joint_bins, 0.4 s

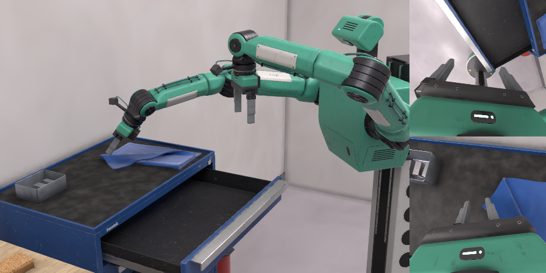R joints 102 0 -122 29 94 -63 57, 926 -148 1044, 54 -25 -80, -41 -91 0, 36. L joints 132 35 -106 93 -56 98 -124, 552 173 1225, 0 0 -100, 0 -100 0, 110. Torso joints 593. Camera 1049 1663 1702, -23 -92 -33, -97 25 -3

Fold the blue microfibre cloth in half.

126 131 126 136 124 129 139 84 128 128 128 128 128 128 128 255 128
